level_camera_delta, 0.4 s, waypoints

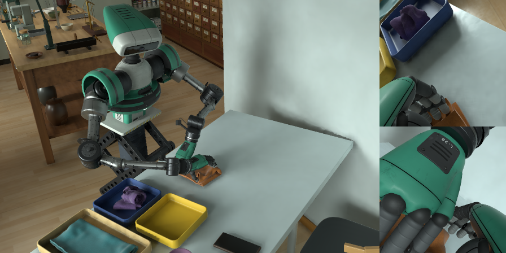R 0 1032 1502, 33 89 32, 64 -46 62, 76, tips 15 1 124, 21 92 125, 4 92 125, -13 92 122, -27 94 107. L -79 1046 1561, 12 99 12, 69 -17 71, 30, tips 15 -25 124, 21 -70 125, 4 -70 125, -12 -70 121, -27 -72 109. Base. Camera 1075, -3 47 88, 100 6 0

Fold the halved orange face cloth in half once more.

R500500500500500500501t501499501i500500500m500500500r500500500l500500500 L505502504492500508507t500502500i500497500m500496500r500498500l500498500 B500500500
